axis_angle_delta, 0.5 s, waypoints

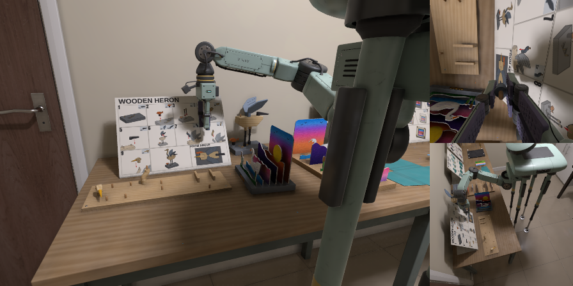R 663 267 177, 0 0 -100, 99 12 1, 16. Base. Camera -156 398 364, 93 -19 -31, -20 -98 1

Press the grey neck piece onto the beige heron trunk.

position: 10.4 -14.8 3.9; rotation: -0.25 0.14 0.96 1.7; gripper: 0.8
